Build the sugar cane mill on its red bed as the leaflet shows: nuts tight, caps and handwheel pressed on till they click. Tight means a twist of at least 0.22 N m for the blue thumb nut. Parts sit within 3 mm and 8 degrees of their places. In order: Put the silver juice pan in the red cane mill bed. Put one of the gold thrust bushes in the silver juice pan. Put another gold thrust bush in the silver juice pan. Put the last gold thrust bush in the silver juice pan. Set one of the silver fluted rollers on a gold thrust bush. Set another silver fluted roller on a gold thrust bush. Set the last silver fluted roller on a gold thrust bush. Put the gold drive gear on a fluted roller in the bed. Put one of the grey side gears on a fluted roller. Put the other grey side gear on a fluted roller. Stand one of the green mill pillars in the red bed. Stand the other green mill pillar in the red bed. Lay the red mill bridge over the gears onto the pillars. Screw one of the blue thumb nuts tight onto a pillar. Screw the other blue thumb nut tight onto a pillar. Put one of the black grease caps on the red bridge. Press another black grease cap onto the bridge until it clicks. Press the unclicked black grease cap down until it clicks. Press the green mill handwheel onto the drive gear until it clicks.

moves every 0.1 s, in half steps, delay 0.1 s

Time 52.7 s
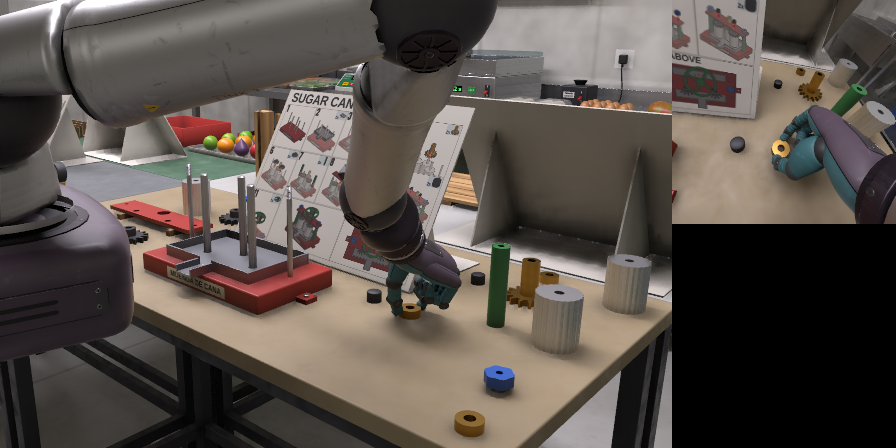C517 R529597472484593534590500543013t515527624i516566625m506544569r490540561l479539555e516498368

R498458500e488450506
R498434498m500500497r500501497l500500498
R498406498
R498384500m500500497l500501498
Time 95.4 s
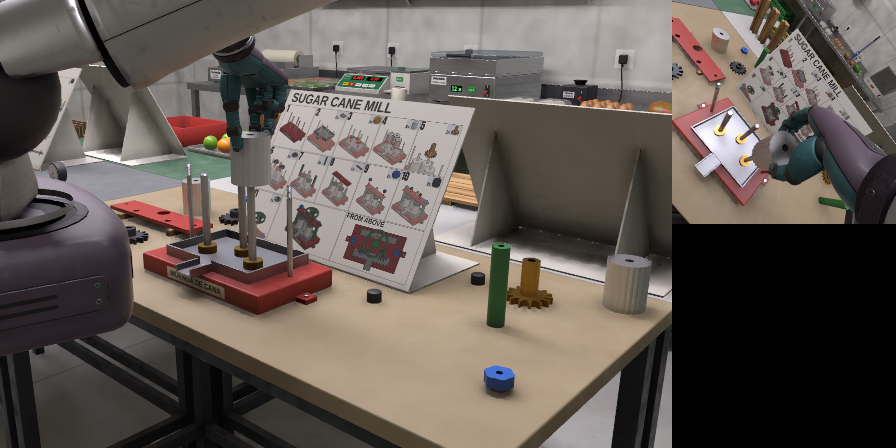C517 R471544498502600499538500593050t514513625i524577625m506579626r490542556l478542551e512483398

R500512496
R498516496t502524495
R498526498e506518506
R498544498e508528512
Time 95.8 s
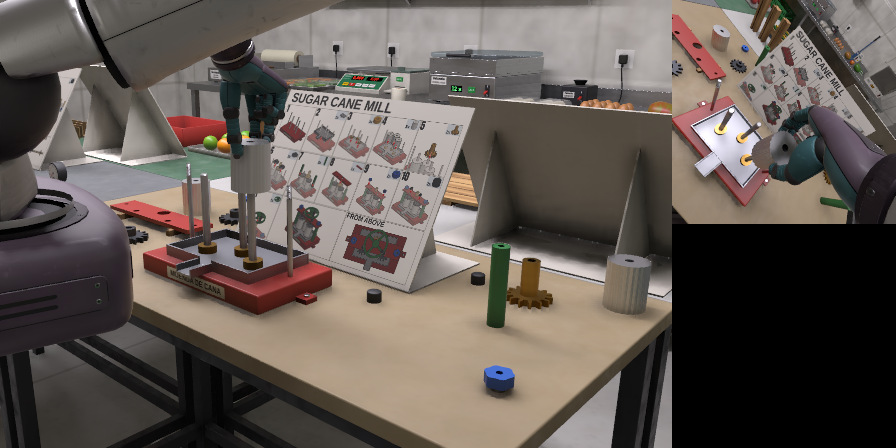C517 R471547497502600499538500593050t514513624i524577625m506579626r490542556l478542551e513484399

R500560498
R500570496
R500574496500500500500
R500574496e510538514
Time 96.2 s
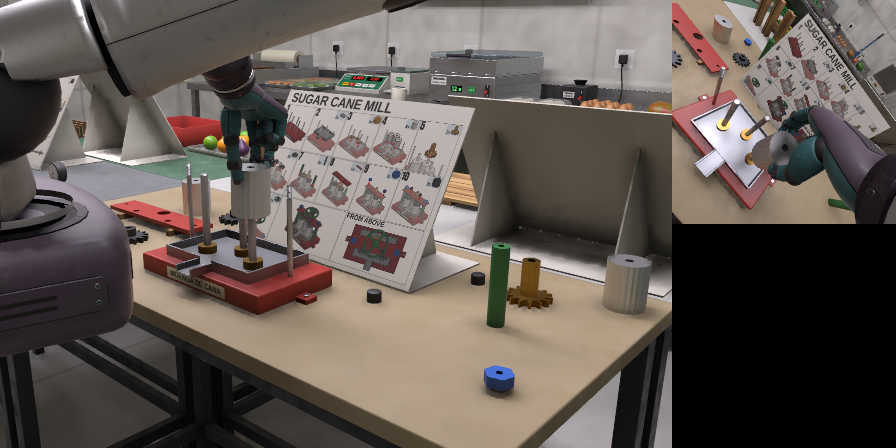C517 R471558497502600499538500593050t515513624i524577625m506579626r490542556l478542551e514490401

R500570496e510542514
R500558496e508538512
R500544496e506526508
R500530496e504520506
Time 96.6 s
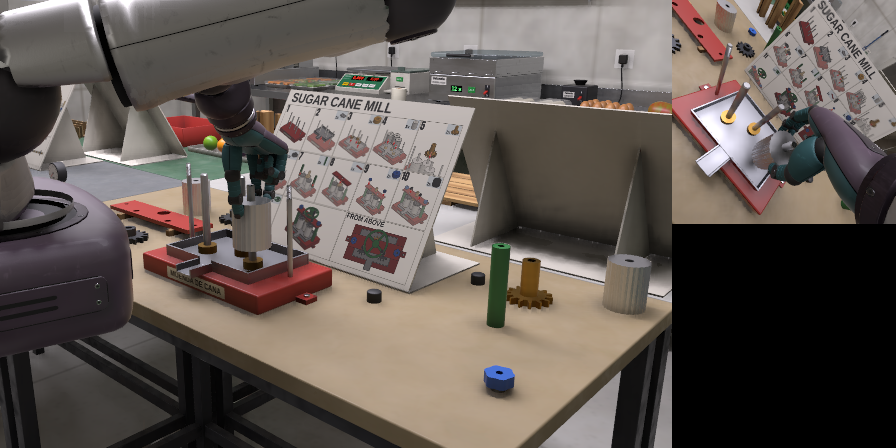C517 R471570497502600499538500593050t515513624i524577625m506579626r490542556l478542551e516496404

R500524496t501518497i499493499m500489497
R500514498t500506500i500497500m500496500
R500508498t500499500i500501500m500501500
Rt499497500i500503500m500503500
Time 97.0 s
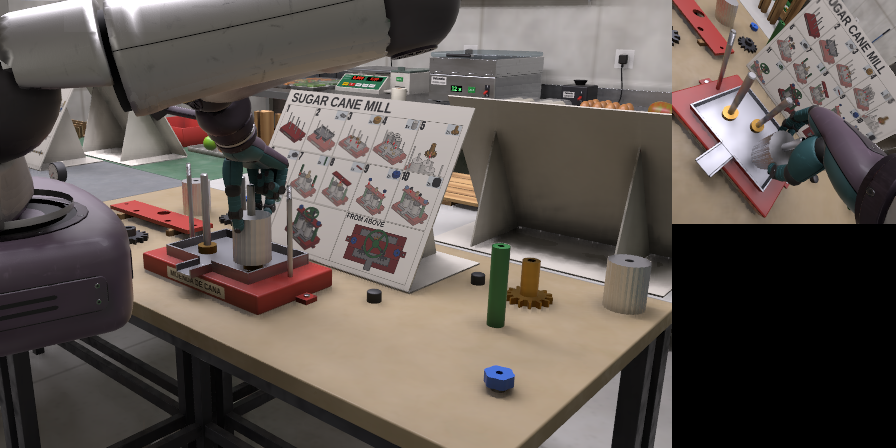C517 R471573498502600499538500593052t516512625i524578625m506579626r490542556l478542551e516498405

Rt500496500i500505500m500505500
Rt499492500i500510500m500510500r500500503l501498503
Rt499494500i500508500m500507500r500499504l501497505
Rt500497500r500498507l500499503
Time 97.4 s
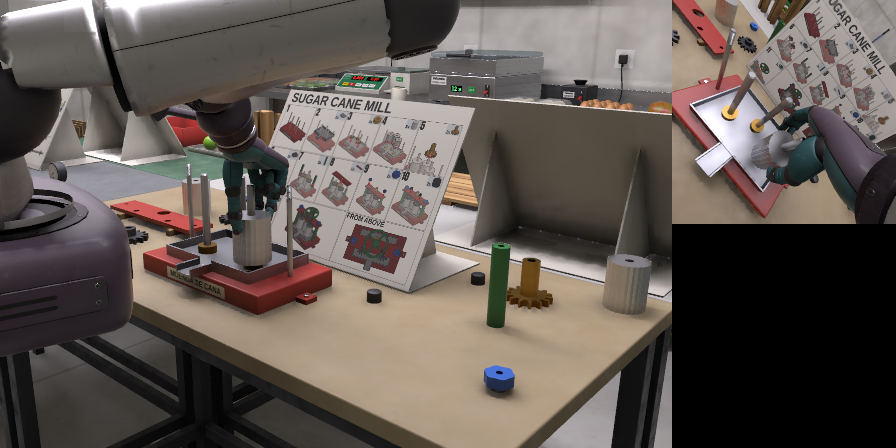C517 R471573497502600499538500593068t515505625i524587625m506588626r490542558l478540553e516498405

Rr500499504l501498503
R500488496t500501500r500500504l500499504
R502474496r500500502
R512452492r500500502
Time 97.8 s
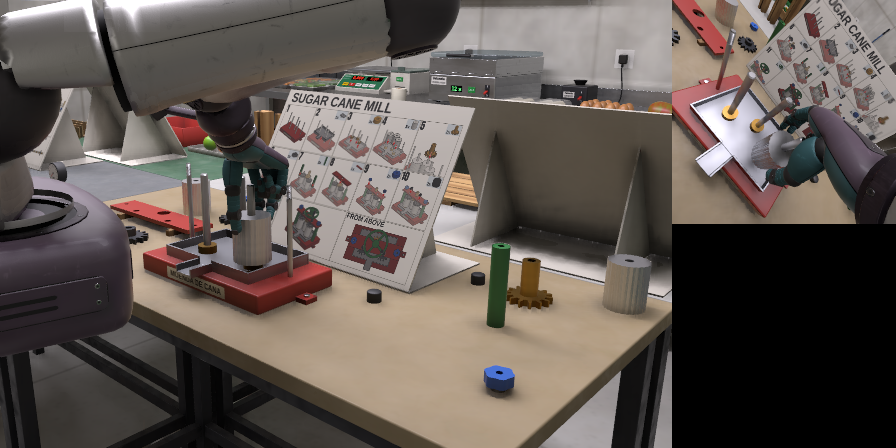C517 R471572497502600499538500593068t515505625i524588625m506589626r490541564l478539558e516497404

R530432486500502500500r500500502l501500502e498462458
R556428474500508500500t500498500i500502500m500502500r500500502e498460436
R586440464500516500500r500499501e502470416
R606464454500520500500e502484408
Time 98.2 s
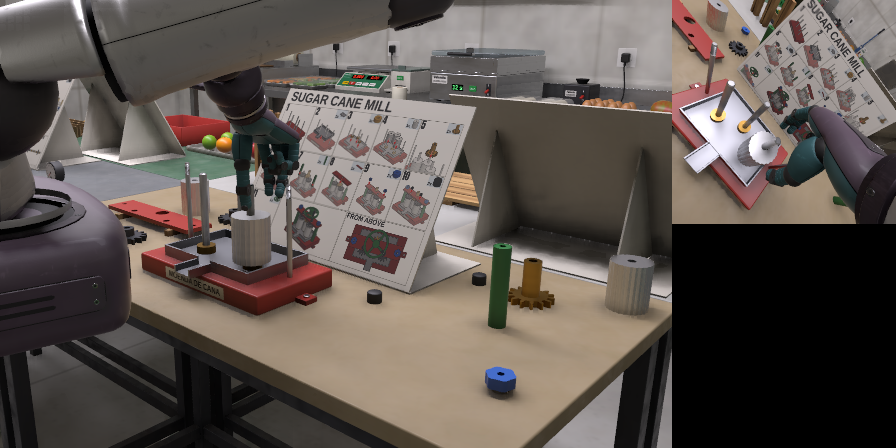C517 R479561494502600499541500591071t515504625i524590625m506590626r490541566l479539560e516491395

R618486452500522502500e504498404
R624502452500520502500e502508412
R626508454500520500500e500514420
R626512458500520500500
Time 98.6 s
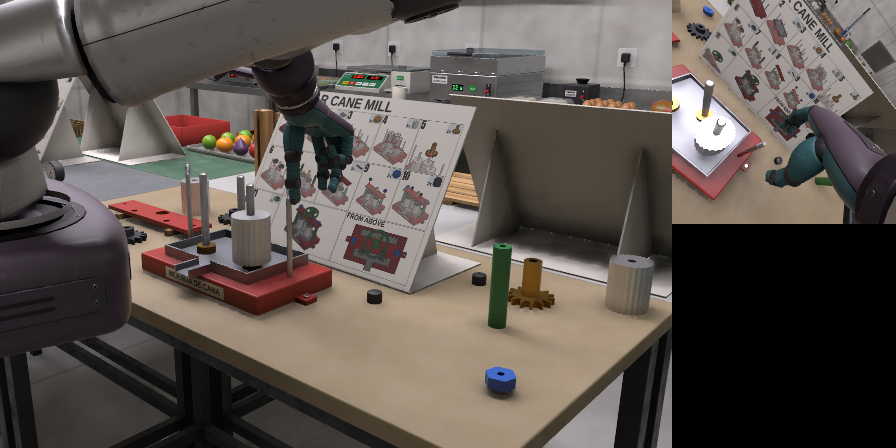C517 R500560486501600499552501585072t515503625i524590625m506590626r490540566l479539560e516491380

R628512462500522500500
R628514470502522500500e498516460
R630514476502522500500e500518470
R630514482502520500500e504526482
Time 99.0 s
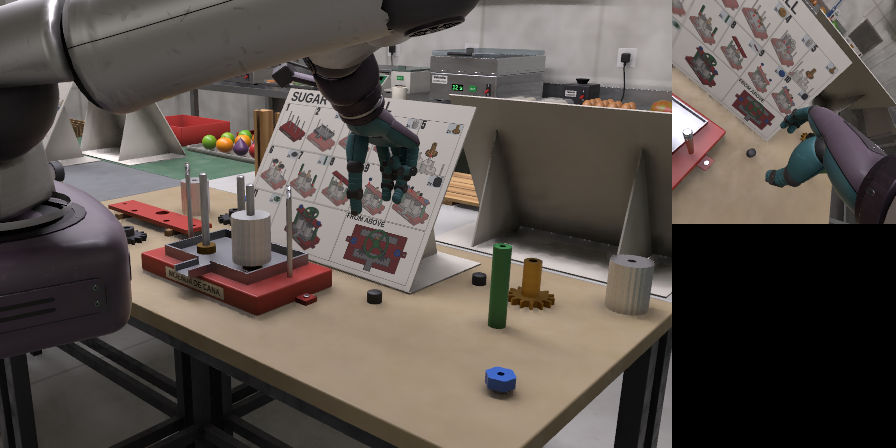C517 R521563481500600499562501578072t515503625i524590625m506590626r490540566l479539560e515494371

R632512488500520500500e506526496
R632512492500520498500e508528508
R632514498500520498500e508524516
R630512500502520498500e510528526
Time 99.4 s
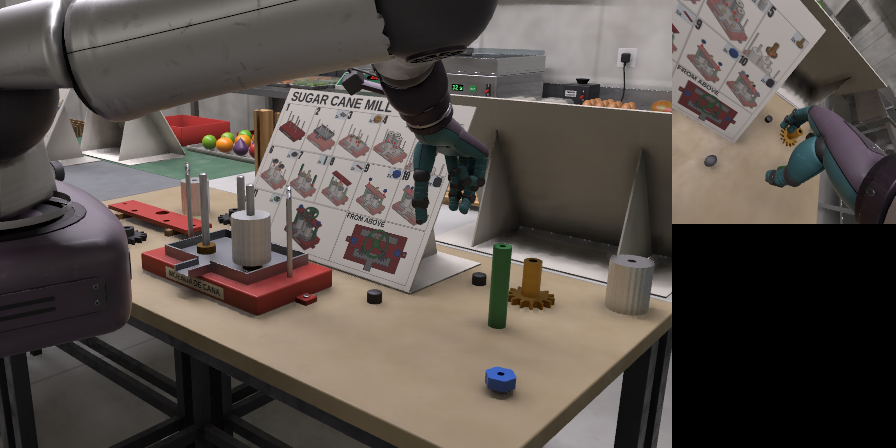C517 R544565480500600499571501570072t515503625i524590625m506590626r490540566l479539560e517498371

R630512502502520500500e510528532
R630512502502520500500e510528538
R632512502500520498500e510530548
R630512502500520498500e510534556
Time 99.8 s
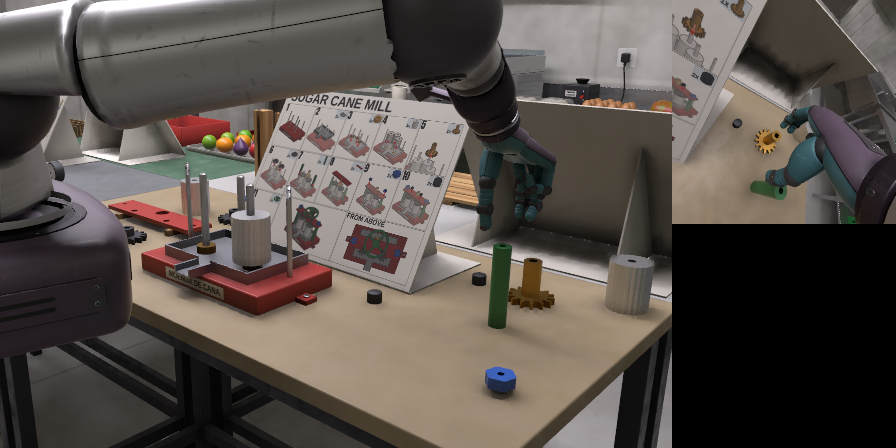C517 R567568480499600500579501562072t515503625i524590625m506590626r490540566l479539560e518503377

R630512502500520498500e508536564
R630514502502520498500e506540570
R628514502502518498500e502540580
R618516502502516498500e498542586
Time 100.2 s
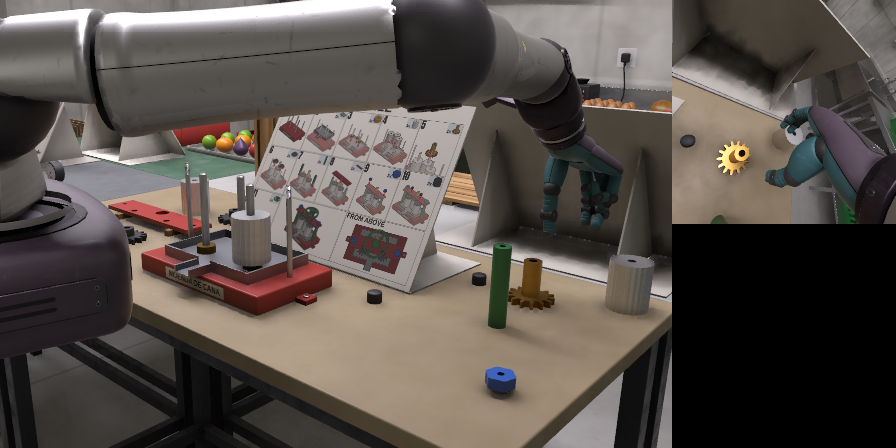C517 R589570480499600500585501552072t515503625i524590625m506590626r490540566l479539560e520510389

R604518502500514498500
R580522502500514498500
R554524500500512498500
R530518500
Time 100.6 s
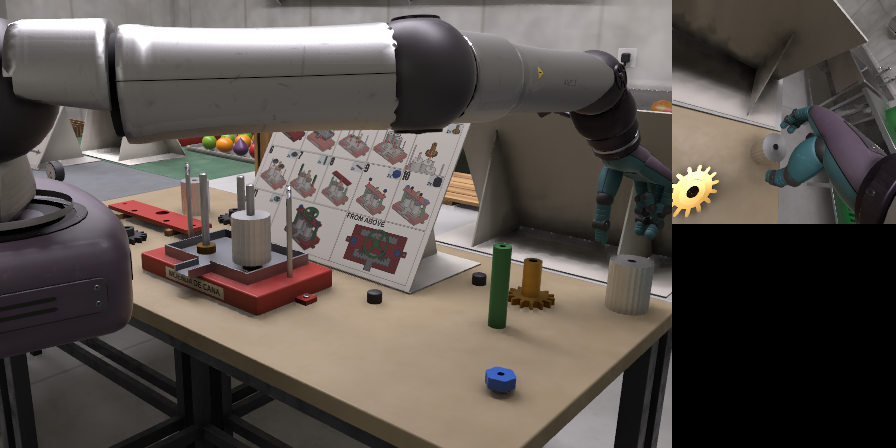C517 R604574480499600500589501545072t515503625i524590625m506590626r490540566l479539560e518515403

R512510500
hold
hold
R498498498500502500500
hold
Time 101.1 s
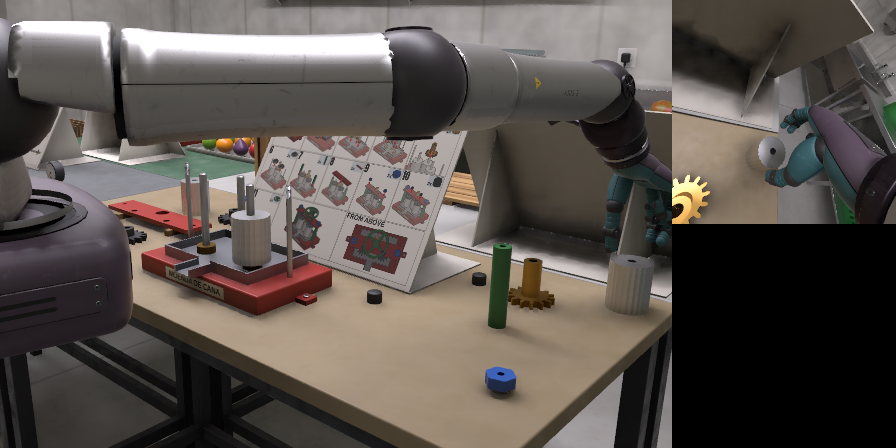C517 R606576481500600500590500544072t515503625i524590625m506590626r490540566l479539560e518517405

hold
R498510498
R498524498
R496538498
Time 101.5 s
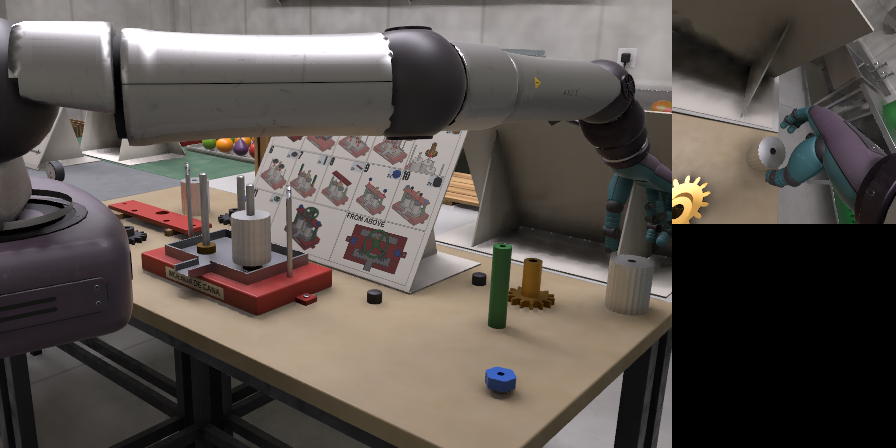C517 R606576481500600500590500543072t515503625i524590625m506590626r490540566l479539560e518517406

R496540498
R496536498502500498500
R498526500t500505500i500494500m500494500
R498516498t500511500i500488500m500488500
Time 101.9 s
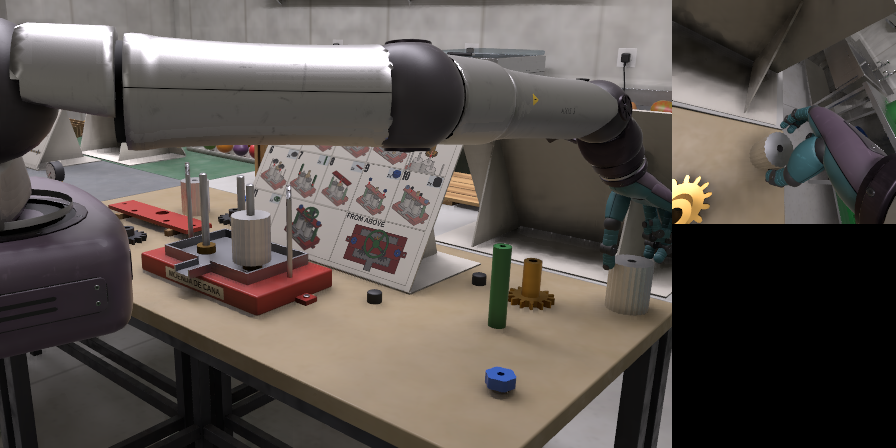C517 R606583481500600500590500543072t515503625i524590625m506590626r490540566l479539560e518520406

R498508498500500500500t500511500i500488500m500488500
Rt500511500i500488500m500487500
Rt500498500i500499500m500499500
Rt500507499i499497499m500496498r500500499l500501499
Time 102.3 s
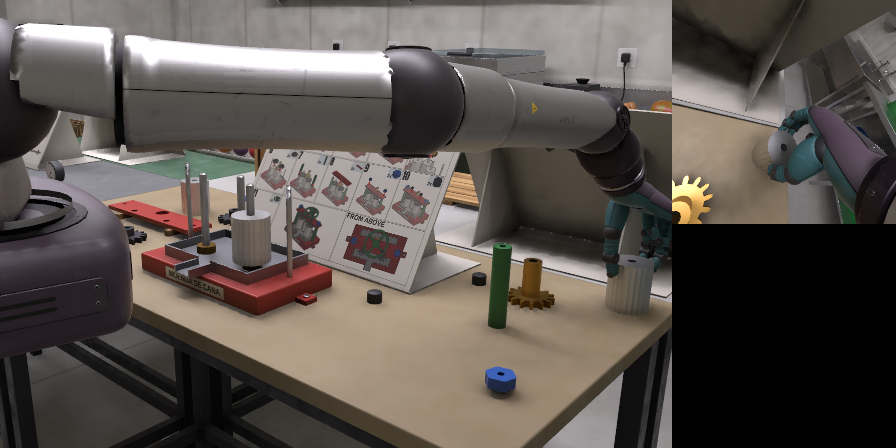C517 R606585481500600500590500543052t515512625i524578626m507579626r490540566l479539560e518521406

Rt501517498i499494499m500493497r500500497l500500498
Rt501524496i499489499m499489497l501500497
Rr500500497l501500497
Rt501524496i499487498m499486497r500500497
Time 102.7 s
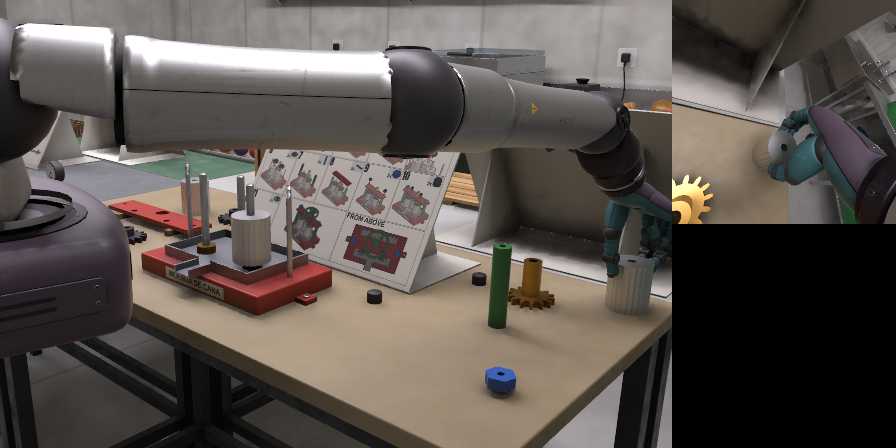C517 R606585481500600500590500543050t515513624i524578625m506579625r490540563l479539557e518521406

Rm500486497r500500497l500500497
Rr500500497
R496498498t502524496i498488498r500500497l500500498
Rr500501497l500501498
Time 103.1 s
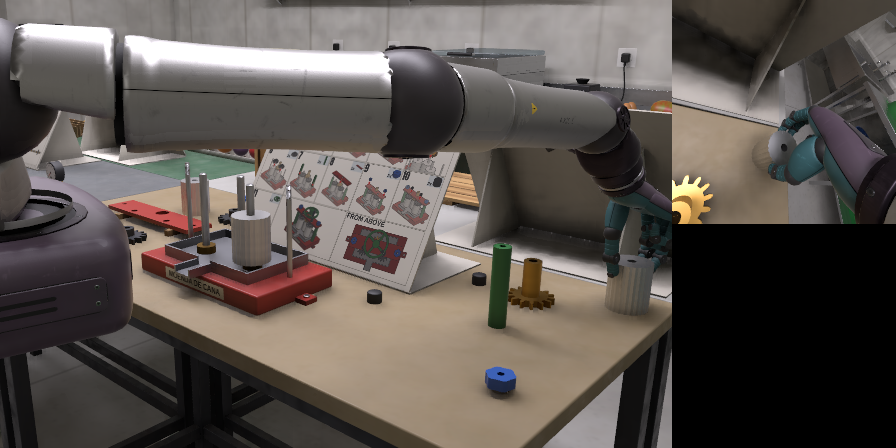C517 R606585481500600500590500543050t515513624i524577625m506578625r491540559l479539554e518521406

hold
hold
R496486498m500487497r499501499l500501499
R494470498
R486444498e506476484
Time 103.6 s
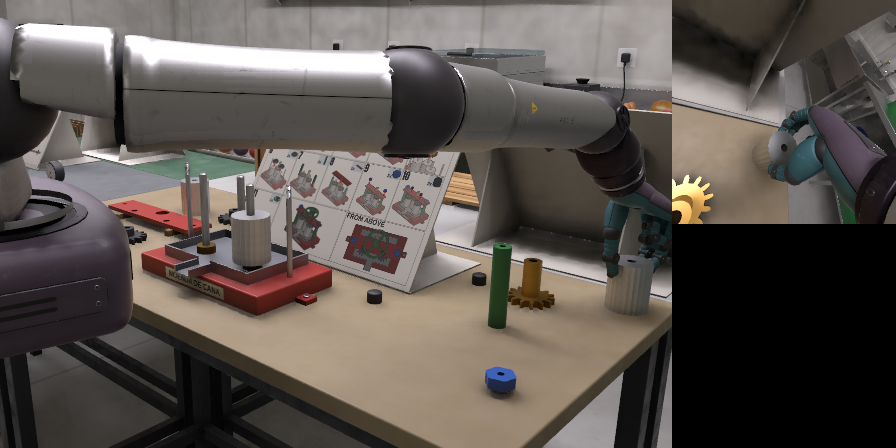C517 R606585481500600500590500543050t515513624i524577625m506578625r490541557l479541552e518520405

R474418498r500501499l500501499e506458466
R446402498500498500500e506444440
R418400498500494500500
R392416496500492500500
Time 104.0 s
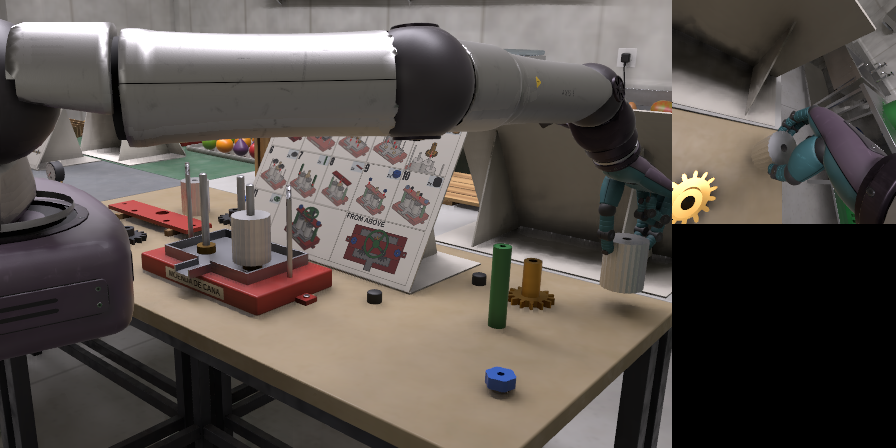C517 R601572481500600500590500544050t515513624i524577625m506578625r490542556l478542551e519511396

R376436494500490500500
R366452494500492502500e494444428
R362460496500492502500e490448438
R362464500500492502500e490458452
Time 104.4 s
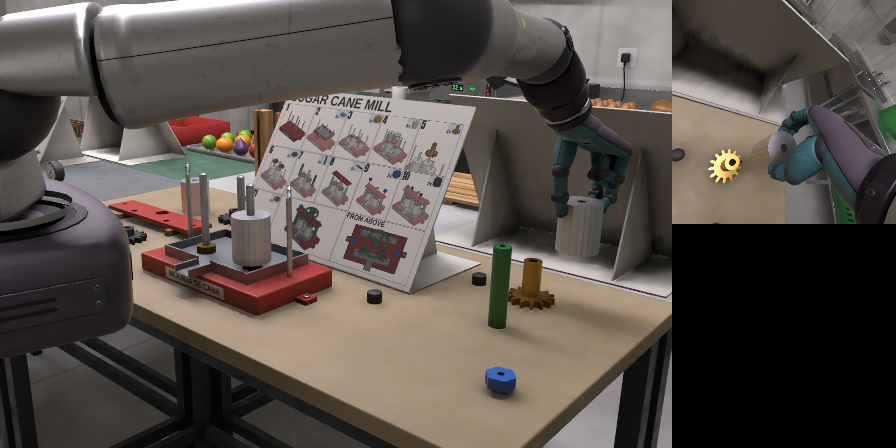C517 R581562480501600500588499548050t515513624i524577625m506578625r490542556l478542551e518500383

R362466504500490502500
R362466512500490502500
R362466518500490502500e488458492
R362464524500492502500e488460506
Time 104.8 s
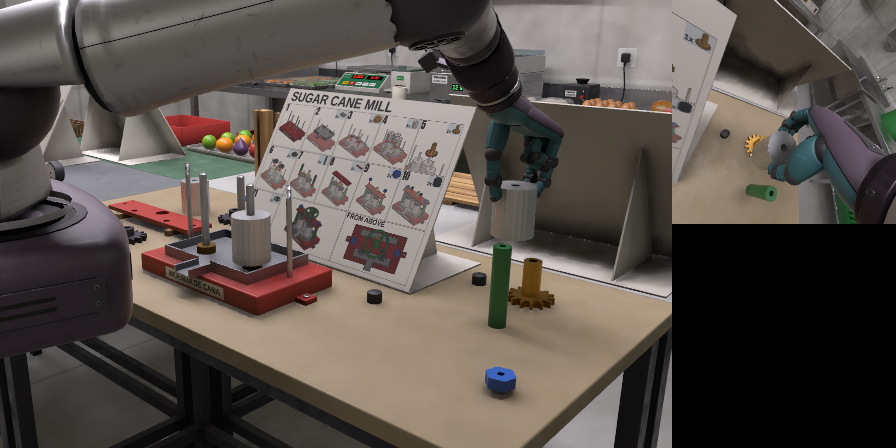C517 R558556481500600501585499553050t515513624i524577625m506578625r490542556l478542551e516492377

R364464530498492502500e490464518
R366464536498492500500e490464530
R368464542500490500500e490464540
R370466544500490500500e490468548
